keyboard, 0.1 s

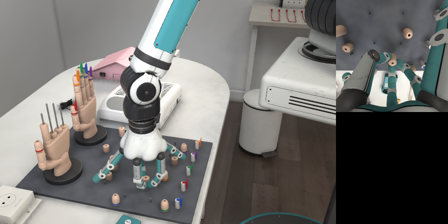R -58 551 634, 0 100 0, 36 0 -93, 12, tips 0 -15 146, 111 -36 130, 8 12 147, -8 10 147, -109 -35 133. Camera 598, 0 50 87, 100 1 0

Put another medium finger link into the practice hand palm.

> a4 r21 w2 q3 x1 thumb 0 2 -2 index -1 0 1 middle -1 -2 -2 ring 1 -1 -2 little 3 0 2
